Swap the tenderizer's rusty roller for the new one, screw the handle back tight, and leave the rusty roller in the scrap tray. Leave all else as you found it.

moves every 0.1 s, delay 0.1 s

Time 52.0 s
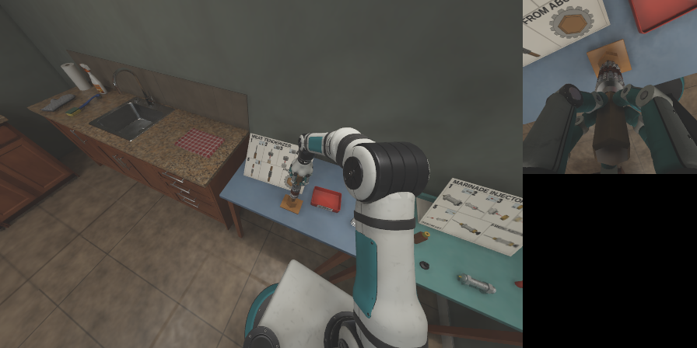C552 R548679380500600500484500401024t500482645i518494645m514516646r486516646l482494645e552558295

R501497498500501500500t500514492i478506487m483482486r519483485l521507487
R501497498501502500500t500499500i499500500m499500500r500499500l501500500
R501497498501503500500i501500500m500501500r499500500l499500500
R500498498500504500500r500501500
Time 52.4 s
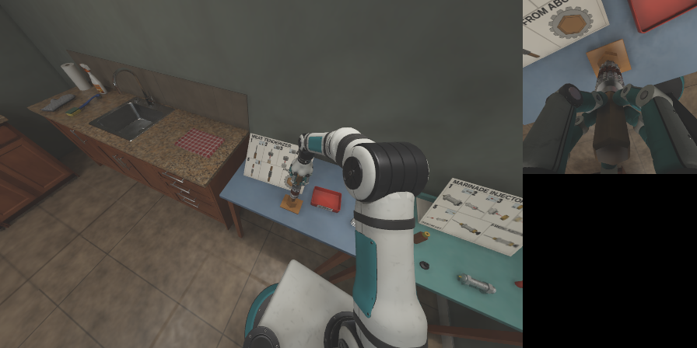C552 R548679380500600500483500401026t500481646i519494646m514517647r486516646l481494646e552558295

R500499498500508500500t500500499m499500499r500500499l500500499
R500500498500515500500t500499499i500500499m500500499r500501499l500500499
R501499498500528500500t500495500i505499499m502504499r498503499l495498499
R501499498500542500500t500490501i509498500m503507500r497507500l491497500
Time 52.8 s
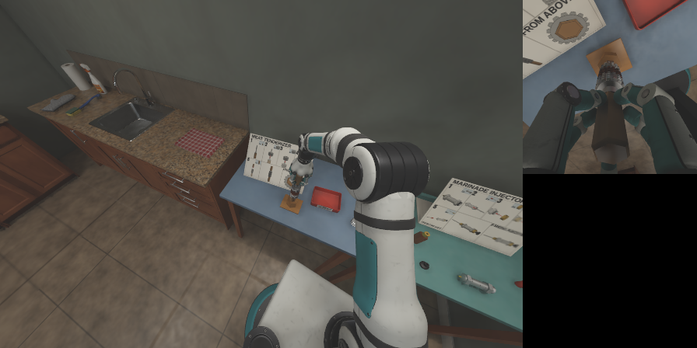C552 R548679380500600500464500407030t500479645i521493646m516518647r484518647l479494646e552558296

R500499499500549500500i510497500m502508500l490496500
R500499499500551500500i506498501m501504500r499504500l495498501
R500499499500552500500i502499501m500501500r500501500
R500499498500552500500i499500501
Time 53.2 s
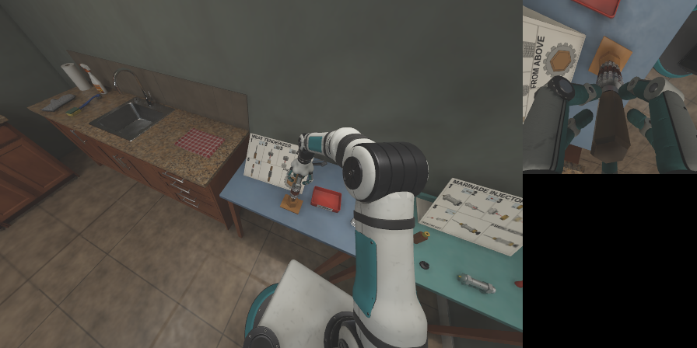C552 R548679380500600499411500455045t500470646i530491646m518525646r482524646l470490646e552558296

R501499498500552500500
R501498498500552500500
R500498499500552500500
R500499499500552500500
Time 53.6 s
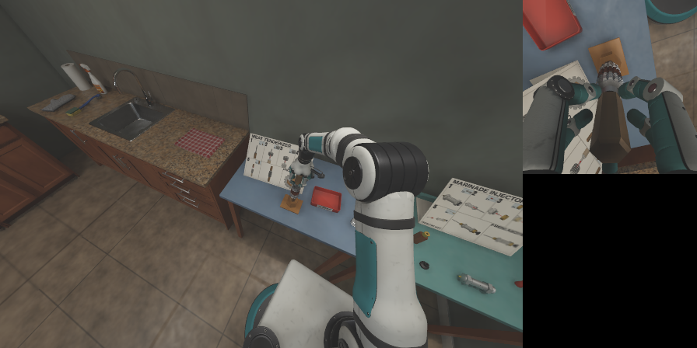C552 R548678380500600499405500533045t500470646i529491647m518525646r482524646l471491646e552558296

R500499498500552500500
R501499498500552500500
R501499498500552500500
R500499498500552500500
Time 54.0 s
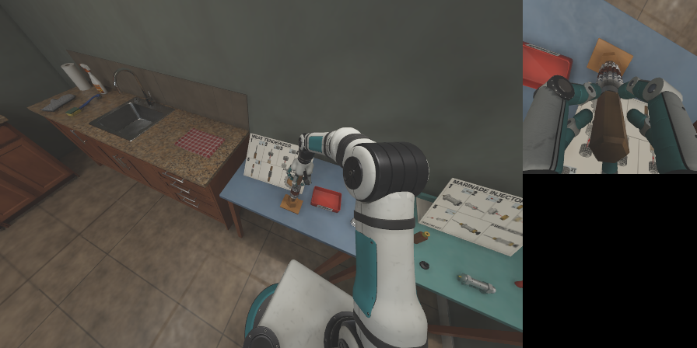C552 R548679380500600499448500586045t500470646i528491647m518525646r482524646l471491646e552558296

R500498498500552500500
R500498498500552500500
R500499498500552500500
R500499499500552500500
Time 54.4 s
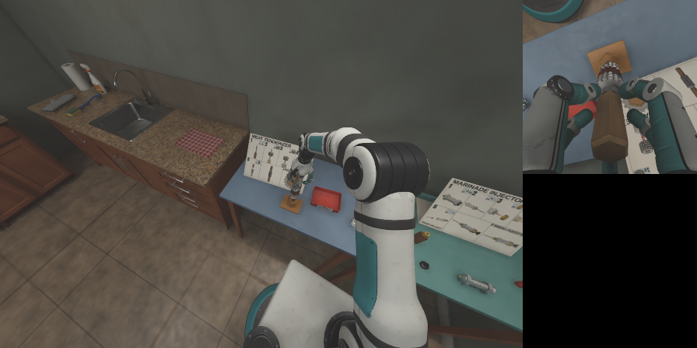C552 R548678380499600500525501597045t500470646i528491647m518525646r482524646l471491646e552558296

R500499499500552500500
R501498498500552500500
R501498498500552500500
R500499499501552500500
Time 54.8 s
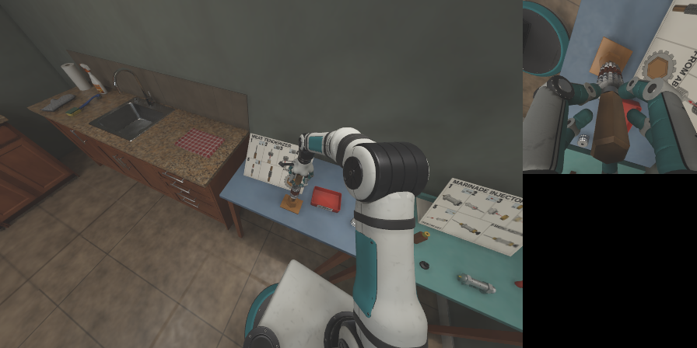C552 R548678380499600500591501541045t500470646i528491647m518525646r482524646l471491646e552558296

R500499499500552499500
R500499498500551500500
R500499498500551500500
R501499498500552500500
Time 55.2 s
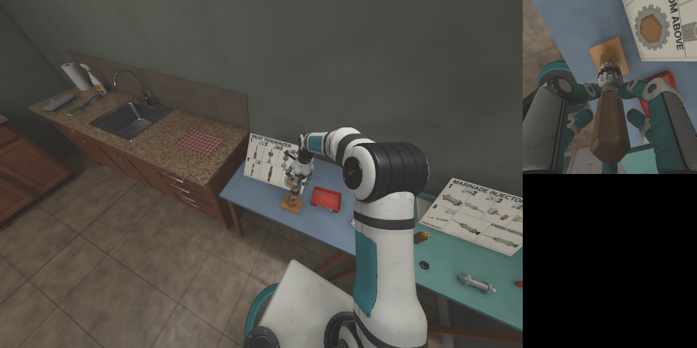C552 R548679380500600500593500464045t500470646i528491647m518525646r482524646l471491646e552558296

R501499499500552500500
R500499499501544500500
R500498499501524500500
R500498498
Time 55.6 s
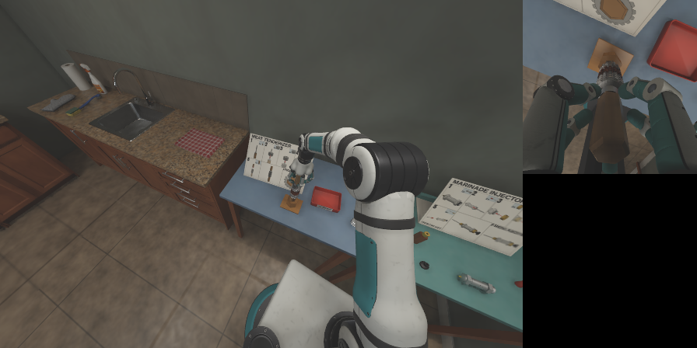C552 R548679380500600500553500415045t500470646i528491647m518525646r482524646l471491646e552558296

hold
hold
R501499498500498500500t500502500i497501500m499498500r502498500l502501500
R501499498500497500500t500505500i494502500m497496500r504495500l506502500
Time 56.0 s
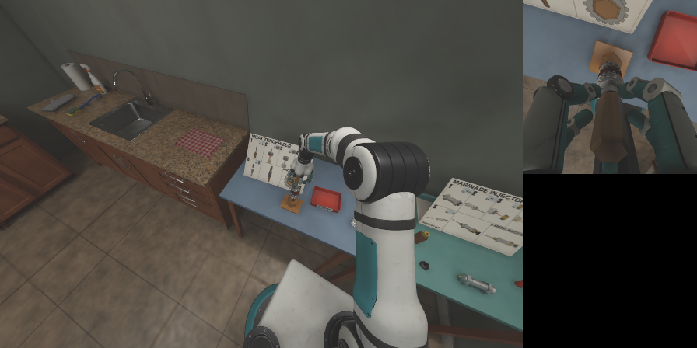C552 R548678380500600501548501412045t500470646i528491647m518525646r482524646l471491646e552558296

R500499498500497500500t500509500i491503500m495493500r505493500l509503500
R500499498500495500500t500511500i490503500m493491500r506491500l511503500
R500499499500489500500t500505500i495502500m496494500r503496500l505502500
R501499499500481500500t500499500i500500499m499498500r500500499
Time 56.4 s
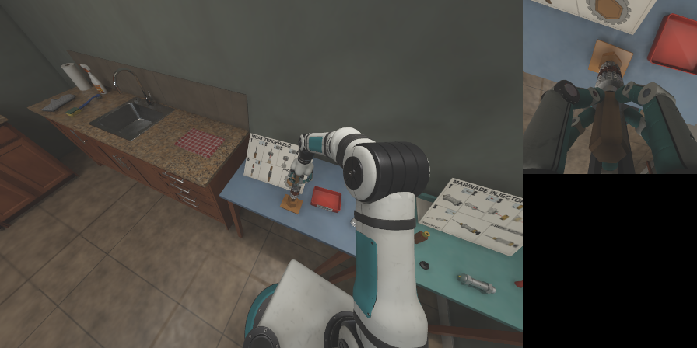C552 R548678380500600500554500416029t500478647i521493648m513519647r487518647l479493647e552558296

R501499498500467500500t500512493i480506488m490485489r512485489l517506489
R500499498500454500500t500525484i465511473m480472475r521472475l533511475
R500499499500449500500t500533476i456514460m475464462r527465463l542514462
R500498499500448500500i457514461r526466464l540514463
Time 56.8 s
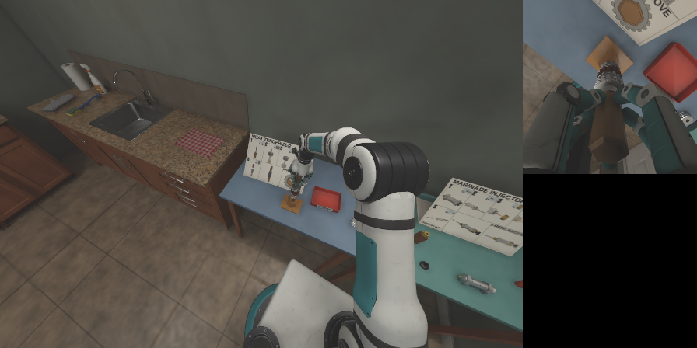C552 R548679380500600500586500449025t500480646i520493646m511518646r488516645l481493646e552558296

R501497499500448500500t500530478i458514462m479464465l539514465
R501497499500448500500
R500497499500448500500m480463465
R500497499500448501500
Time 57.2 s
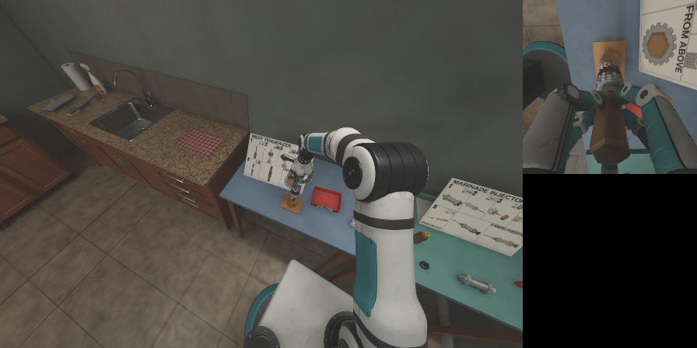C552 R548679380500600500594500535024t500481645i519493646m510518645r488515645l482494645e552558296

R500497498500448501500
R500497498501448500500
R500497498501448500500
R500497498500448500500i458516462m481462464r525467465
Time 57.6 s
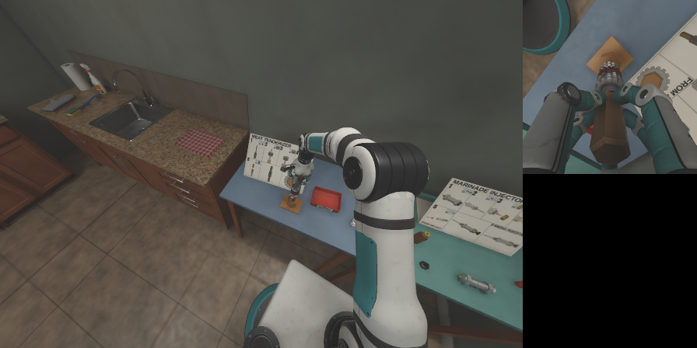C552 R548679380500600500541500591023t500481645i519492646m510518645r488515645l482494645e552558295

R500497498500448500500
R500497498500448500500
R500497498500448500500
R500497498500447500500
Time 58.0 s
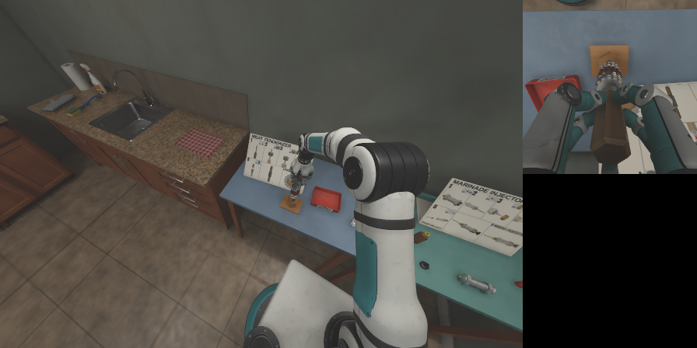C552 R547679380500600500473500596023t500481645i519492646m510518645r489516645l482494645e552558295

R500497498500447500500
R501497498500448500500
R501497498500448500500i459517462m482461464r525467466
R501497498500448500500
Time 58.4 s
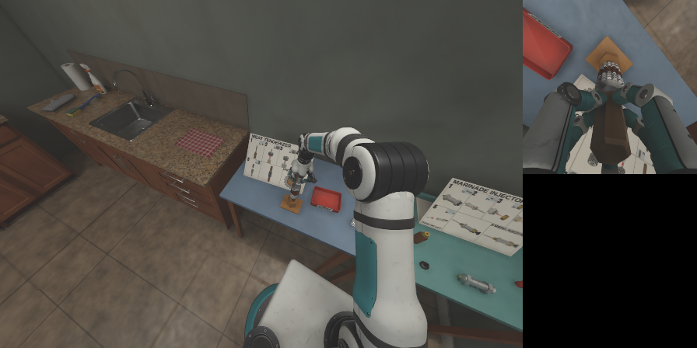C552 R548679380500600499408500539023t500481645i519492646m510518645r489516645l482494645e552558296

R500497498500448500500
R501497498501448500500
R501497498501448500500i458518461r524467466l538512466
R501497498500448500500
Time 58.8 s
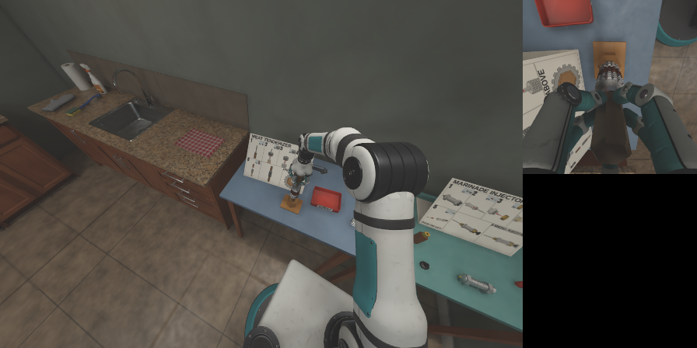C552 R548679380500600500404500471023t500481645i519492646m511517645r489516645l482495645e552558295

R500497499500448500500
R500497499500448500500t500530478m482460463
R501497498500449500500
R501497498501464500500
